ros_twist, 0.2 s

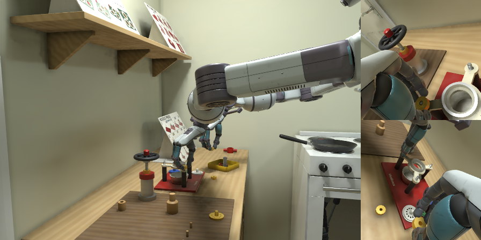R 685 -349 144, 0 0 -100, 61 79 0, 17, tips 21 38 153, 33 77 154, 8 75 154. L 730 -79 114, 0 1 -100, -51 -86 0, 24, tips 21 -35 153, 33 -79 155, 9 -79 154. Base. Camera 282 1089 457, 37 -92 -12, -93 -37 -1

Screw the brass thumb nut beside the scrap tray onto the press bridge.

right_twist: {linear: {x: 0.000, y: 0.000, z: 0.000}, angular: {x: 0.00, y: 0.00, z: 0.00}}
right_gripper: {position: 0.002}
right_thumb: {thumb_x: 0.000, thumb_y: 0.000, thumb_z: 0.000}
right_index: {index_x: 0.000, index_y: 0.000, index_z: 0.000}
right_middle: {middle_x: 0.000, middle_y: 0.000, middle_z: 0.000}
left_twist: {linear: {x: 0.000, y: 0.000, z: 0.000}, angular: {x: 0.00, y: 0.00, z: 0.00}}
left_gripper: {position: 0.018}
left_thumb: {thumb_x: 0.001, thumb_y: -0.017, thumb_z: -0.004}
left_index: {index_x: 0.000, index_y: 0.012, index_z: 0.000}
left_middle: {middle_x: 0.000, middle_y: 0.010, middle_z: 0.000}
cmd_vel: {linear: {x: 0.000, y: 0.000}, angular: {z: 0.00}}
